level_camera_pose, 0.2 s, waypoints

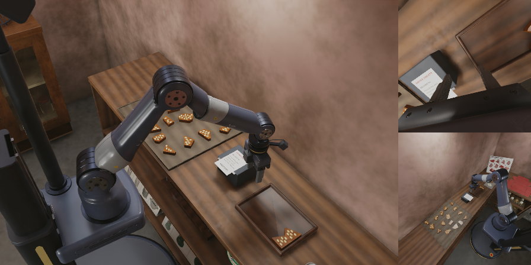R 195 1013 847, 0 100 0, 32 0 -95, 62. Base. Camera 1130, 0 69 72, 100 0 0
R549753462500600500532500405062 B500500500

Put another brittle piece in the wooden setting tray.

R545753474500600500535500406062
